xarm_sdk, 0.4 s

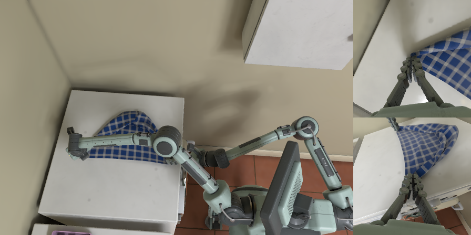R 292 443 882, 12 81 -57, 86 -37 -35, 2. L 293 832 877, 18 18 -97, 70 -71 0, 2. Camera -124 434 2070, 47 0 -88, 6 -100 3
right.set_servo_cartesian([292.3, 443.4, 881.6, -148.6, -48.1, 42.5])
right.set_gripper_position(14)
left.set_servo_cartesian([292.7, 831.7, 876.6, 180.0, -14.9, 44.8])
left.set_gripper_position(12)

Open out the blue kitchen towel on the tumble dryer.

right.set_servo_cartesian([292.0, 443.1, 881.7, -148.6, -48.1, 42.5])
right.set_gripper_position(9)
left.set_servo_cartesian([292.9, 830.7, 875.6, 180.0, -14.9, 45.3])
left.set_gripper_position(203)
